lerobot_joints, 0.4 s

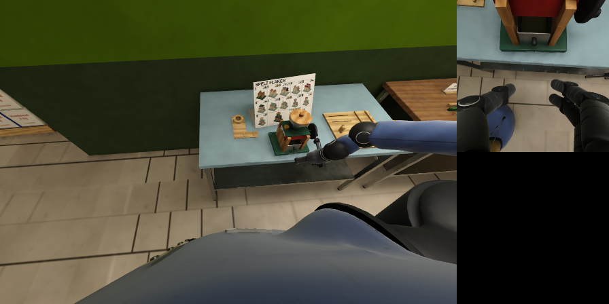R joints 78 88 -118 129 -40 -36 -148, 473 -515 108, 33 -4 -94, -12 -99 0, 65, tips 0 -45 177, 15 43 178, -15 43 178. Torso joints 924. Base. Camera 122 -25 892, 53 -11 -84, -20 -98 -1
{"j1.pos": 78.0, "j2.pos": 87.9, "j3.pos": -117.8, "j4.pos": 129.2, "j5.pos": -39.5, "j6.pos": -36.3, "j7.pos": -147.9, "grip.pos": 43, "thumb_x.pos": 0.0, "thumb_y.pos": -44.5, "thumb_z.pos": 176.6, "index_x.pos": 15.2, "index_y.pos": 43.1, "index_z.pos": 178.1, "middle_x.pos": -15.2, "middle_y.pos": 43.2, "middle_z.pos": 177.9, "t1.pos": 923.7, "forward.pos": 0.0, "left.pos": 0.0, "turn_left.pos": 0.0}

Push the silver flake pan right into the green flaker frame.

{"j1.pos": 78.3, "j2.pos": 89.3, "j3.pos": -117.0, "j4.pos": 130.6, "j5.pos": -41.8, "j6.pos": -35.9, "j7.pos": -146.5, "grip.pos": 64, "thumb_x.pos": 0.0, "thumb_y.pos": -64.3, "thumb_z.pos": 176.7, "index_x.pos": 15.2, "index_y.pos": 63.6, "index_z.pos": 178.3, "middle_x.pos": -15.2, "middle_y.pos": 62.8, "middle_z.pos": 178.1, "t1.pos": 923.6, "forward.pos": 0.0, "left.pos": 0.0, "turn_left.pos": 0.0}
